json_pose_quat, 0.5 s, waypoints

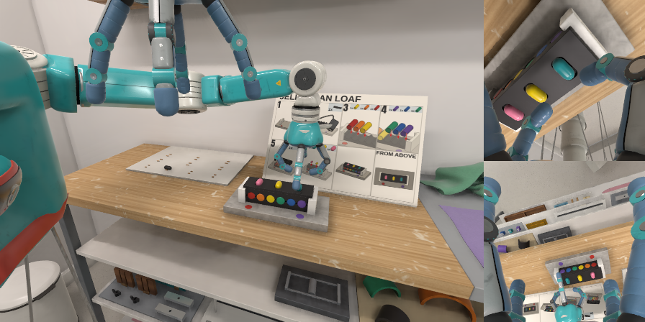R 355 -3 327, 0 0 -100, 0 100 0, 126, tips 0 -73 123, 72 0 123, 0 72 123, -72 0 123. L 592 252 109, 0 0 -100, 90 -45 0, 38, tips 0 26 112, 96 0 108, 0 -25 112, -96 0 109. Base. Camera 381 -248 348, 13 92 -37, 99 -14 -1
{"right": {"position": [0.355, -0.003, 0.327], "rotation": [0.001, 0.000, -1.000, 0.000], "gripper": 0.126, "thumb": [0.000, -0.073, 0.123], "index": [0.072, 0.000, 0.123], "middle": [0.000, 0.072, 0.123], "ring": [-0.072, 0.000, 0.123]}, "left": {"position": [0.592, 0.252, 0.109], "rotation": [0.000, 0.850, 0.527, -0.001], "gripper": 0.038, "thumb": [0.000, 0.026, 0.112], "index": [0.096, 0.000, 0.108], "middle": [0.000, -0.025, 0.112], "ring": [-0.096, 0.000, 0.109]}, "base": [0.000, 0.000, 0.000]}

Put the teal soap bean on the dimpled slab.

{"left": {"position": [0.602, 0.246, 0.182], "gripper": 0.108, "thumb": [0.000, 0.060, 0.123], "index": [0.096, 0.000, 0.109], "middle": [0.000, -0.062, 0.123]}}
